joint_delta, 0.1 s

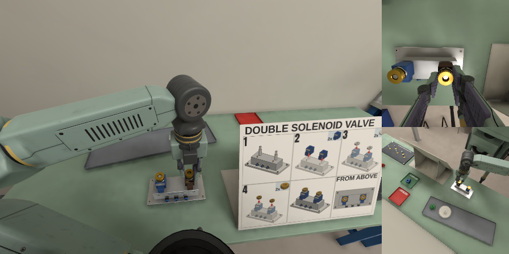R joints -83 112 55 139 49 94 -71, 472 9 106, -1 0 -100, 12 -99 0, 25. Torso joints 554. Base. Camera 241 1 474, 77 1 -64, 1 -100 0

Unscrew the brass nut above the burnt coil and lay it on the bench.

R500502498501504501360515 B500500500
